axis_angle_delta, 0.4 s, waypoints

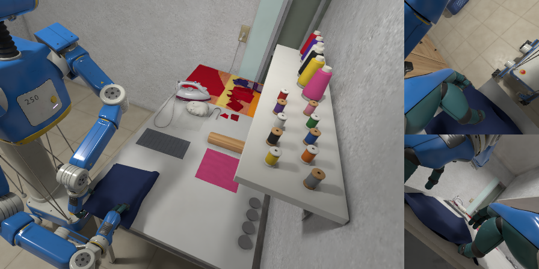R 550 -185 32, 3 67 -75, 4 74 67, 51, tips 15 14 125, 21 80 126, 4 80 126. L 397 -175 30, 2 60 -80, 2 80 60, 52, tips 15 -13 124, 21 -80 125, 4 -80 125. Base. Camera 843 -543 917, -10 73 -68, 94 29 16

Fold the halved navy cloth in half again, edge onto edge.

right position: 0.1 0.1 -0.3; gripper: 2.6; thumb: 0.0 1.3 0.0; index: 0.0 -1.3 0.0; middle: 0.0 -1.4 0.0
left position: 0.3 -0.6 -0.4; gripper: 2.6; thumb: 0.1 -1.3 0.0; index: 0.0 1.3 0.0; middle: 0.0 1.3 0.0
base: 0.0 0.0 0.0
